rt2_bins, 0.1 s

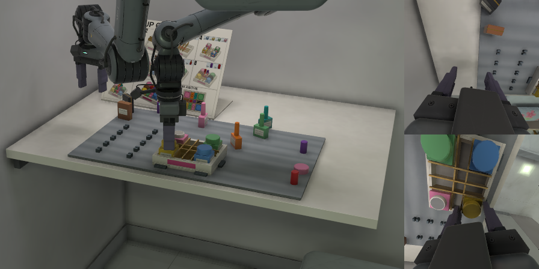R 210 161 73, 0 0 -100, -100 7 0, 53. L 481 367 143, 0 0 -100, -61 -79 0, 66. Base. Camera -1319 312 767, 90 -14 -40, -14 -99 3

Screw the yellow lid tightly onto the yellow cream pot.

0 128 128 128 128 128 128 134 128 128 128 128 128 128 75 128 128 128
